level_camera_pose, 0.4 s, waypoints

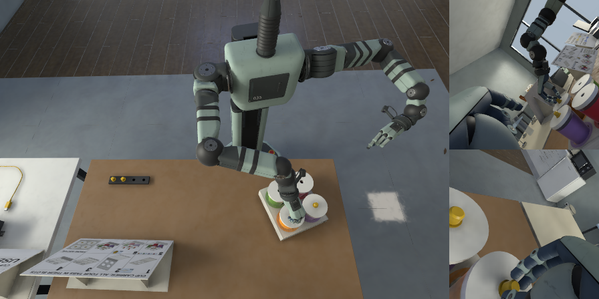R 217 936 230, -1 100 0, 44 0 -90, 12, tips 13 25 105, 18 51 105, 3 49 105, -11 44 102. L 533 850 472, -50 78 -38, 62 63 48, 61, tips 13 11 103, 13 -89 104, 6 -36 62, -8 -34 56. Base. Camera 1106, -4 87 48, 100 5 0
R554734308499600500544500410012t500500500i500500500m500500500r500500500 L633712368450578462562563548061t500500500i500500500m500500500r500500500 B500500500

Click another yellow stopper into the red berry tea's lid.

R541726312499600500538500408036t501488500i499514500m501516500r500518500 L633712368450578462562562548060t501499500
